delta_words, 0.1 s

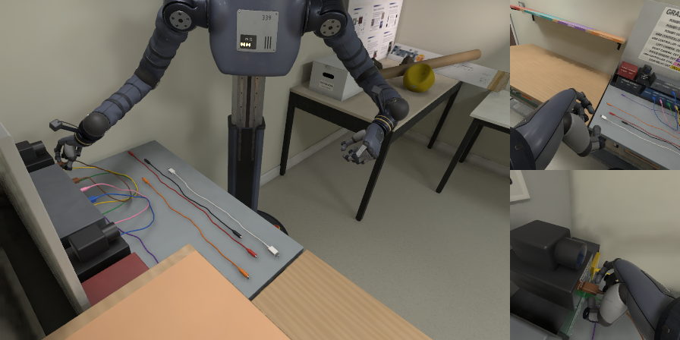R -606 632 830, -33 88 -35, -73 0 68, 16, tips 19 24 107, 19 68 108, 6 44 66, -10 42 59, -22 41 53. L 291 492 773, -76 65 5, 8 1 100, 13, tips 17 -27 107, 17 -67 108, 6 -44 74, -10 -40 66, -21 -39 60. Base. Camera 786, 4 59 81, 100 -6 0

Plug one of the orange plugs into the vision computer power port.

R up 1 open 1t499500499i498501499m500500506r500500504l500499502 L right 0 open 1t500500500i500500500m500500500r500500500l500500500 B500500500
